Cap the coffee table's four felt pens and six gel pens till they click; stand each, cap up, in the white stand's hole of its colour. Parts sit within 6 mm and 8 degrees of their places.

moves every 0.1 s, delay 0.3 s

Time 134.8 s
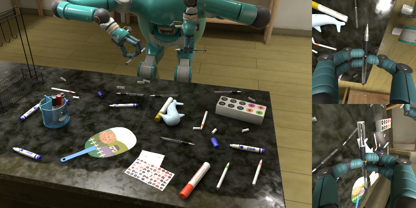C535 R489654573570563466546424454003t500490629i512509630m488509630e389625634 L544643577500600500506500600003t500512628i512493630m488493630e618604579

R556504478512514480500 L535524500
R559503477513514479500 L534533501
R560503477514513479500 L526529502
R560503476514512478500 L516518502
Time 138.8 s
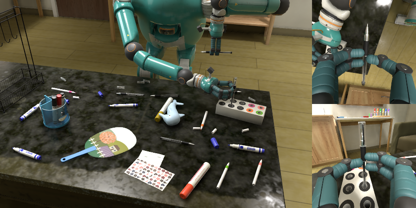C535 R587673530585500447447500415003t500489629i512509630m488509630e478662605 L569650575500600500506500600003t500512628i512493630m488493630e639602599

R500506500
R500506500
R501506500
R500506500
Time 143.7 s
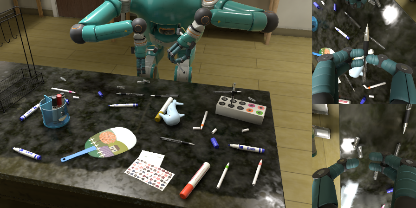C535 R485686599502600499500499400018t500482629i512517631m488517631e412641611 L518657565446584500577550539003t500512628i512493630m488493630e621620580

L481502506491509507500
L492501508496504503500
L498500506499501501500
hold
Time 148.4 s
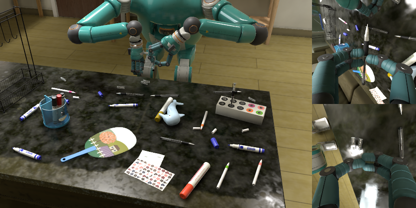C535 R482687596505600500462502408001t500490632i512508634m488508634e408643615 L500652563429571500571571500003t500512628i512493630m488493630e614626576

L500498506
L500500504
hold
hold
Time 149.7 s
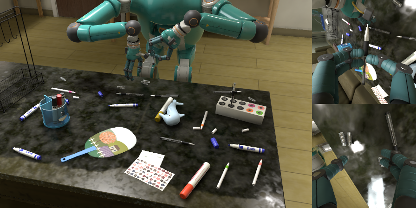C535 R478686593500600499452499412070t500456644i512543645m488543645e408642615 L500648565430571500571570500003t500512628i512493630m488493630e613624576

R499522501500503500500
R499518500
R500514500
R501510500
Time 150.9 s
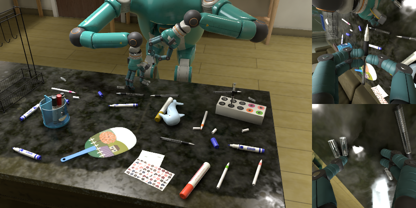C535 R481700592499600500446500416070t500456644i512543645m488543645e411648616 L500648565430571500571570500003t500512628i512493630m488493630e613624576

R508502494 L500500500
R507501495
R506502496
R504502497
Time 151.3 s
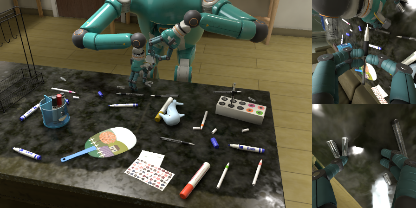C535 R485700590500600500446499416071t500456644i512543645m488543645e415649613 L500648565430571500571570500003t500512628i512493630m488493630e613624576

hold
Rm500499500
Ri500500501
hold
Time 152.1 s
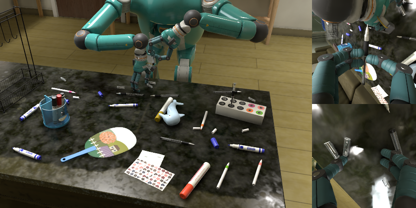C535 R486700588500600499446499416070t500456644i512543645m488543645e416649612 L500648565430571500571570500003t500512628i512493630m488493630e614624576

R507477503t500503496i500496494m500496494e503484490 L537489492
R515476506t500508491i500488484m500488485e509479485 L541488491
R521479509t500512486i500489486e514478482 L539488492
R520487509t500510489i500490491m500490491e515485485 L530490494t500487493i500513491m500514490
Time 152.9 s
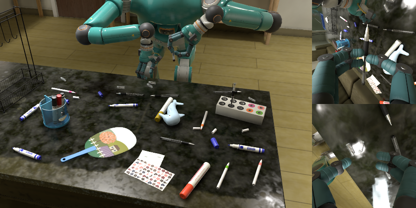C535 R495687592500600500446500416043t500469631i512529631m488529631e423640603 L523641560429571500571571500003t500512629i512493630m488493630e632617589

Rt500507501i500496500m500497500
Rt500505500
Rt500504500
Rt500504500
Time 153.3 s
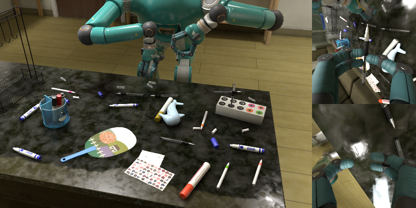C535 R497687592500600500446500416028t500474630i512519631m488519631e424640603 L525641560430571500571570500003t500512629i512493630m488493630e632616589

Rt500500499m500499500
R499501499500502500500t500499501i500501501m500500501
R497503498500506500500t500492507i500509507m500509507
R494505495500510499500t500482513i500518512m500519512
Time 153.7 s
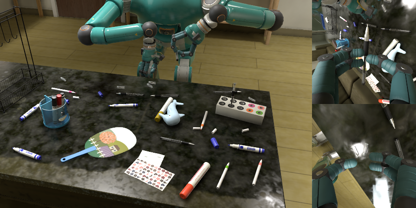C535 R497687592500600500446500416021t500479630i512517631m488517631e424640603 L525641560430571500571570500003t500512629i512493630m488493630e632616589

R491508493500515499500t500480512i500520511m500521511
R490510493500517500500
R491509493500516500500i500510504m500510504
R493507495500511500500i500506502
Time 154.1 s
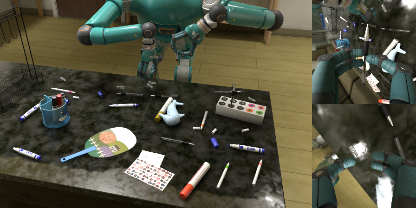C535 R495689591501600500437500422045t500467639i512529640m488529640e421641605 L525641560430571500571570500003t500512629i512493630m488493630e632616589

R496505498500506500500t500499500m500503501
R499505500
R500509500
R500512500
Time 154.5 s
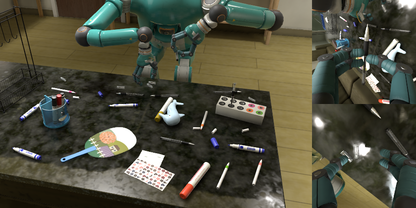C535 R492692588501600500423501436069t500456644i512542645m488543646e419643607 L525641560430571500571570500003t500512629i512493630m488493630e632616589

R500513500
R500511500
R499508500
R498505499
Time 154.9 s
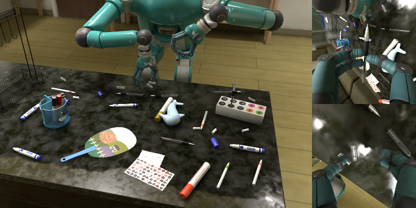C535 R491696589501600500423501437070t500456644i512543645m488543645e419646608 L525641560430571500571570500003t500512629i512493630m488493630e632616589

R497502497
R496500496
R494499495
R494500495
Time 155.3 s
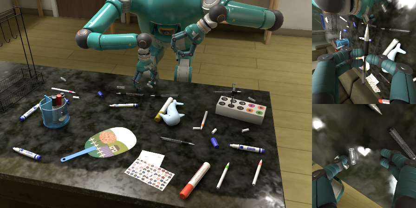C535 R491699588501600500423501437070t500456644i512543645m488543645e419647608 L525641560430571500571570500003t500512629i512493630m488493630e632616589

R494500494
R494500494
R494500494
R495500496
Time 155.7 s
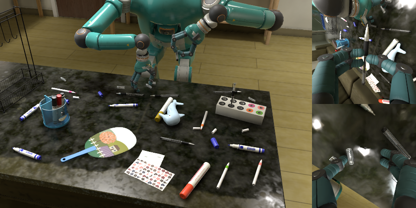C535 R489699586501600500423501437070t500456644i512543645m488543645e417646609 L525641560430571500571570500003t500512629i512493630m488493630e632616589

R497500497
R498500498
hold
hold
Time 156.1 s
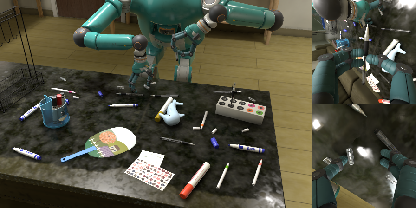C535 R486699584501600500423501437070t500456644i512543645m488543645e416645610 L525641560430571500571570500003t500512629i512493630m488493630e632616589

hold
R500497500e500495498
R500493500
R501486501
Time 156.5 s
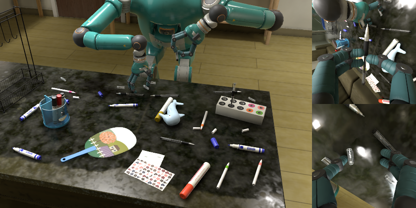C535 R486699584501600500423501437070t500456644i512543645m488543645e416645610 L525641560430571500571570500003t500512629i512493630m488493630e632616589

R502481503t500503496i500496494m500496494
R506477506t500508491i500488485m500488485
R509478509t500511486
R511484509t500510489i500490491m500490491
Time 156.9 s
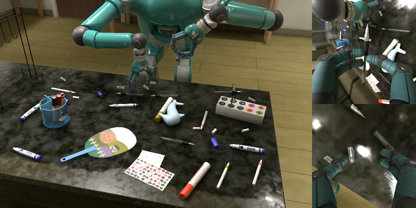C535 R486695584501600500423501437069t500456644i512543645m488542645e416642609 L525641560430571500571570500003t500512629i512493630m488493630e632616589

R509490508t500507493i500490497m500490497
R505496505i500488500m500488500
Rt500503499i500490500m500490500
Rt500505500i500495500m500495500
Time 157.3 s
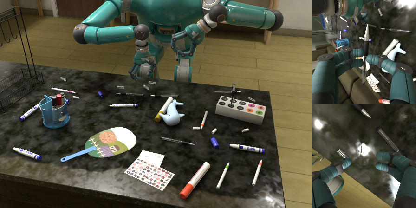C535 R490687587501600500423500437043t500469631i512529631m488529631e418640606 L525641560430571500571570500003t500512629i512493630m488493630e632616589

Rt500507501i500497500m500497500
Rt500505501
Rt500504500
Rt500504500
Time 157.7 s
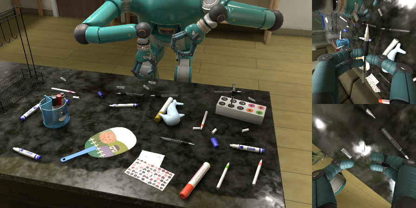C535 R491686588501600500423501437028t500474629i512519631m488518631e419640606 L525641560430571500571570500003t500512629i512493630m488493630e632616589

Rt500501499i500499499m500499499
R501503500t500503500i500499500m500499500
R501507500t500501499i500498499m500499499
R502514500500502500500t500503499i500497499m500497499
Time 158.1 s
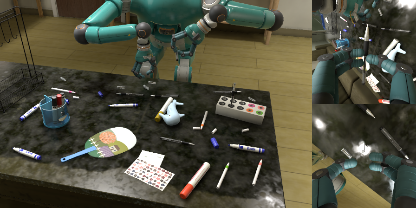C535 R491686588501600500423501437021t500479630i512517631m488517631e419640606 L525641560430571500571570500003t500512629i512493630m488493630e632616589

R502521500500503500500t500501500i500501500m500501500
R502525500i500501501m500501501
R501526500500502501500
R501524500e501509503
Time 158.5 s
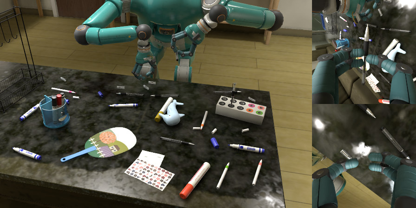C535 R491691588500600500421501438017t500481629i512515630m488516630e419643607 L525641560430571500571570500003t500512629i512493630m488493630e632616589

R500519500
R500512500
R500508500
R500505500t500505500i500495500m500495500
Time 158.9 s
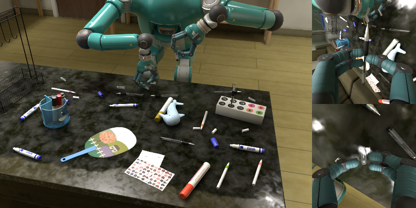C535 R492701588499600500420500440018t500481629i512517631m488517631e420647608 L525641560430571500571570500003t500512629i512493630m488493630e632616589

R500504500
R500505500i500495500m500495500
Rt500503500i500495500m500495500
Rt500503501
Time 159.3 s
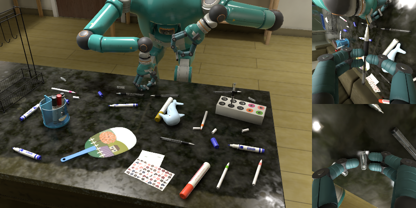C535 R492704588500600500420500440014t500484629i512515630m488515630e420648608 L525641560430571500571570500003t500512629i512493630m488493630e632616589

Rt500499500i500500501m500500501
Rt500500499i500499499m500499499
Rt500501499
Rt500502500i500498500m500498500
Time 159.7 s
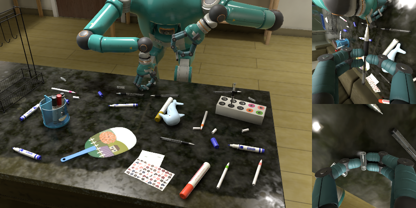C535 R492704588500600500420500440008t500486629i512511630m488512630e420648608 L525641560430571500571570500003t500512629i512493630m488493630e632616589

Rt500502500
hold
R501503501
R501501502
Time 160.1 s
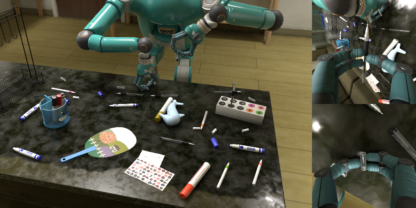C535 R492704588500600500420500440008t500486628i512511629m488512629e420649608 L525641560430571500571570500003t500512629i512493630m488493630e632616589

R501494502
R501483501500500499500
R502471500500503496500t500503499i500497499m500497499 L497502500
R503463501501507492500t500504499 L491507499
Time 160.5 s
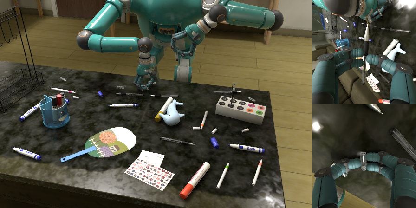C535 R492704588500600500420500440008t500486628i512511630m488511630e420648608 L525641560430571500571570500003t500512629i512493630m488493630e632616589

R505459502502512486500e483487507 L480515499e488508488
R507457503504517479500i500496498m500496498e475491514 L468525499
R509459505506520474500e472497521 L462530500
R510462506508521473500 L462532501
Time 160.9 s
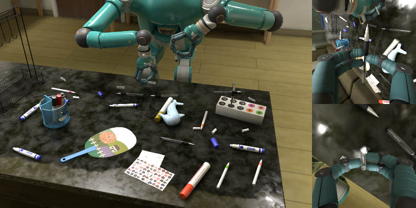C535 R493690588508600500416507446007t500487629i512511631m488511631e416643609 L522643560430571500571570500003t500512629i512493630m488493630e629618587

R511462506510520473500 L467525504
R511463505512519473500 L474519509
R510469500511516477500 L484511511
R507478494508511483500 L493505510
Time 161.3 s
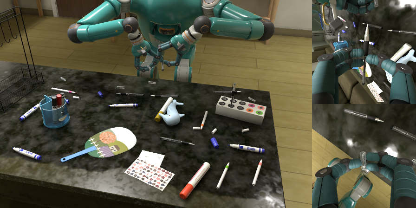C535 R498673590544590501414543474007t500487629i512511631m488511631e405643618 L506655560430571500571570500003t500512629i512493630m488493630e618627578

R505487490505506490500 L498501507
R503495490502503495500 L500500503
R502499493
hold
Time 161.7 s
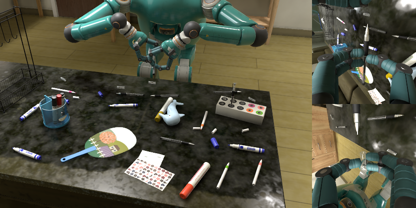C535 R502660590569572500428569498007t500487629i512511631m488511631e402646624 L500659564430571500571570500003t500512629i512493630m488493630e614629577

hold
hold
L500499502
L500498504
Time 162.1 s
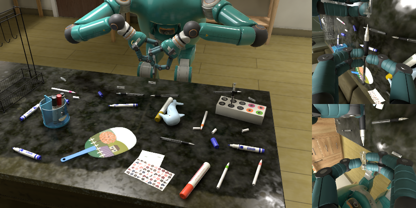C535 R503660587571571500429571500007t500487629i512511631m488511631e402647623 L500659564430571500571570500003t500512629i512493630m488493630e615629577

L500498505
L500499505
L499499506
L499500506
L500500506
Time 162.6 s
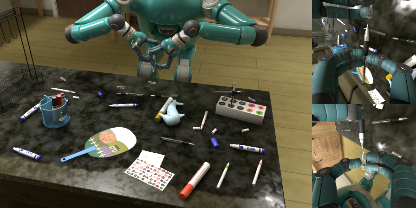C535 R503660587571571500429571500007t500487629i512511631m488511631e402647623 L501659566430571500571570500003t500512629i512493630m488493630e615629577

L500501505
L500500505
L500500505
L500500505
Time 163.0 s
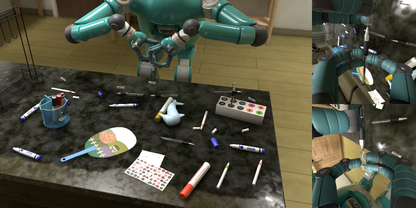C535 R503660587571571500429571500007t500487629i512511631m488511631e402647623 L500659569430571500571570500003t500512629i512493630m488493630e615629577

L500501505
L500500506
Rt500502499i500495497 L500500506
L500500506
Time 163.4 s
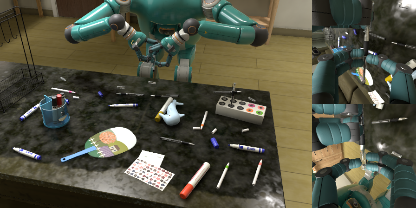C535 R503660587571571500429571500007t500487629i512511631m488511631e402647623 L500659571430571500571570500003t500512629i512493630m488493630e615629577

L500500505
L500500505
L499500506
L499500506
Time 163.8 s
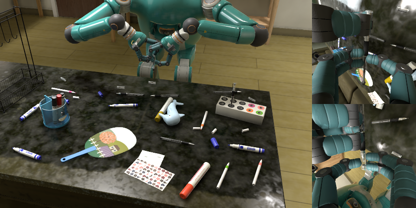C535 R503660587571571500429571500007t500487629i512511631m488511631e402647623 L500659573430571500571570500003t500512629i512493630m488493630e615629577

L499500507
R500500498500500500500
L499500502
L500500498
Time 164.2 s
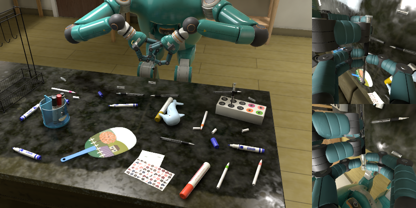C535 R503660588571571500429571500007t500487629i512511630m488511631e402647623 L500659575430571500571570500003t500513629i512493630m488493630e615629577

L500500497
L500500496
L500500497
hold
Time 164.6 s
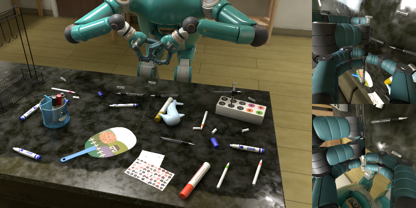C535 R503660587571571500429571500007t500487629i512511630m488511631e402647623 L500659575430571500571570500003t500513629i512493630m488493630e615629577

hold
R500500501t500501500i500498499m500498499
Rt500501500i500499500m500499500
Rt500499500i500502500m500501500 L500500499
Rt500497500i500503500m500503500 Le501496500
Rt500496500i500504500m500504500
Rt500494500i500507500m500507500
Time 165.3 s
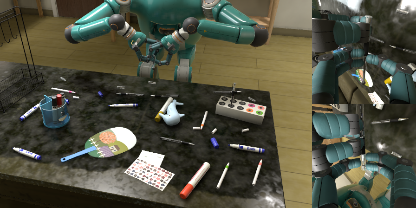C535 R503660587571571500429571500008t500486629i512511631m488511631e402647623 L500659574430571500571570500003t500513629i512493630m488493630e615629577

Rt500496500
hold
hold
hold
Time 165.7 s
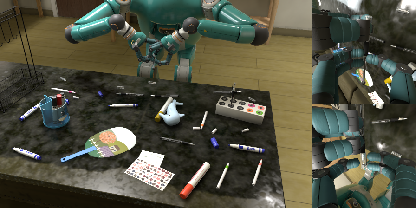C535 R503660587571571500429571500018t500481629i512516631m488516631e402647623 L500659574430571500571570500003t500513629i512493630m488493630e615628577

Rt500500501
hold
R497498500
R493494500 L501500499
R487493500498497502500t500501499i500499499m500499499 L505500496501497502500
R479497499493492506500t500503498i500498499m500497499 L512500490504491504500
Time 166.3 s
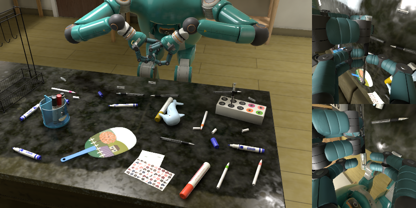C535 R502659587571571500429571500022t500480630i512519631m488519631e402646623 L500659574430571500571570500003t500513629i512493630m488493630e615628577

R473505499488485511500t500501500i500499500m500499500 L523500481508484507500
R470515499483477515500t500502499i500498499m500498499 L534500470512477511500
R468524499480470519500t500503499i500497499m500497499 L543501463516472515500
R465530499479465522500 L548501460518470518500
